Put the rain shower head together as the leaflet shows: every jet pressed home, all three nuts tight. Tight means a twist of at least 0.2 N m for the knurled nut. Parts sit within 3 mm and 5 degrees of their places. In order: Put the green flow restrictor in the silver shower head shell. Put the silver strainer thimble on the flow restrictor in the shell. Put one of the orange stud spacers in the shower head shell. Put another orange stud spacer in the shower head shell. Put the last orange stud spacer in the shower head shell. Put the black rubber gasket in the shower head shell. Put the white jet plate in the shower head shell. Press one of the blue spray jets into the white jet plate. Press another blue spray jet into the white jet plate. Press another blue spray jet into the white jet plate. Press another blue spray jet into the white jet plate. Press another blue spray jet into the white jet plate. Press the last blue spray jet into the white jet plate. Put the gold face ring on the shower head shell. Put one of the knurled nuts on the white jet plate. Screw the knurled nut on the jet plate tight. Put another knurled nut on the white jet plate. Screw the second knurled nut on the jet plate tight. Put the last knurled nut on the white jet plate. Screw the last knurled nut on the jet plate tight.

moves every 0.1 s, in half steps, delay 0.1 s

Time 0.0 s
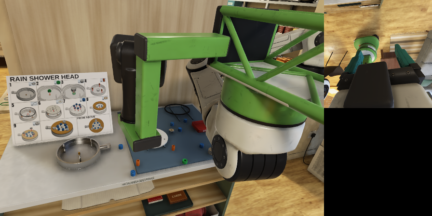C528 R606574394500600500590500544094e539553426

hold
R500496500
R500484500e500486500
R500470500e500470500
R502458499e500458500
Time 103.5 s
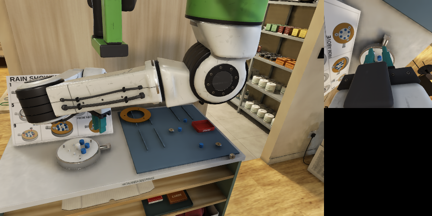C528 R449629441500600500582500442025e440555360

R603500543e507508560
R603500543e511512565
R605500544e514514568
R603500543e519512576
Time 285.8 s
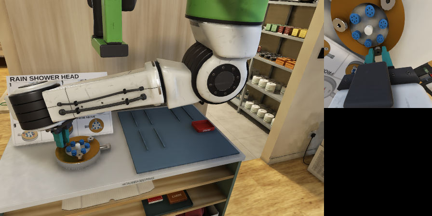C528 R409639424501600500473500404024e440555352

R498502501501500502514
R498502501500500500507
R500502500
hold
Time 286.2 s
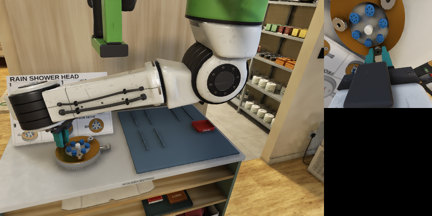C528 R409639424501600500473500404027e440555352

hold
hold
R500496500500492500500e499492498
R500490500500478500500e499490496
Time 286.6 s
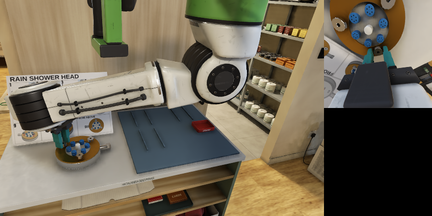C528 R409639424501600500476500403031e440555352

R500488500500450500500e500496494
R500494500500416500500e500500497
R503498500500396500500
R503500500500390500500
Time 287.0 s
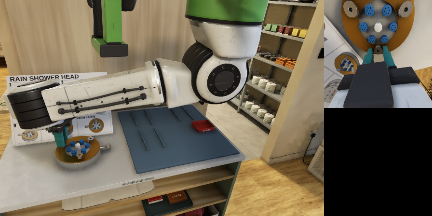C528 R409638424501600500529500404031e440554351

R500500500500388500500e502506499
R498500501500388500500
R500498500499388498500
R502500499499386498500e501504502
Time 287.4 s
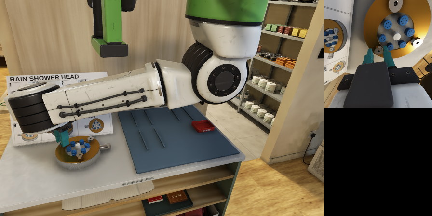C528 R409638424501600501590500456031e440557351

R500500500497386500500
R500498500498388501500
R500500500500388500500e503510497
R500500500500388500500
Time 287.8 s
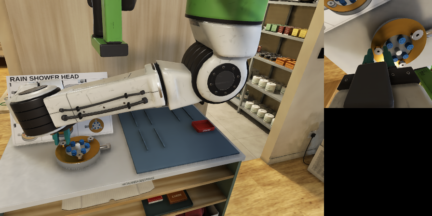C528 R409638424500600500593500537031e441558351

R500500500500388500500
R502498499500388500500e502508499
R502498499500388500500
R500498500500388500500e501508502
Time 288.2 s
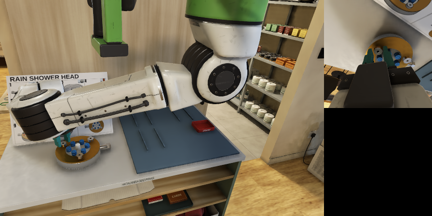C528 R409638424500600500536500593031e441560350

R500500500499388498500
R500500500499388498500e504512502
R500500500500388500500
R500500500500388500500e505510496
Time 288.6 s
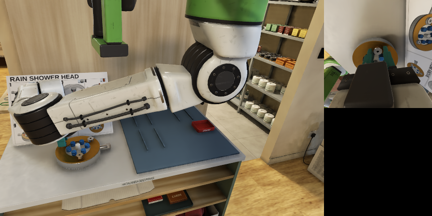C528 R409638424501600500456500590031e442563350

R502500499500386500500
R502500499500386500500
R500500500500388500500e504512499
R500498500500388500500
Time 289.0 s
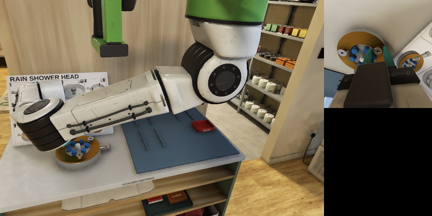C528 R409638424501600500404500528031e444565350

R500500500500404500500
R500506500499434498500
R500508500499464498500
R501504502500484500500
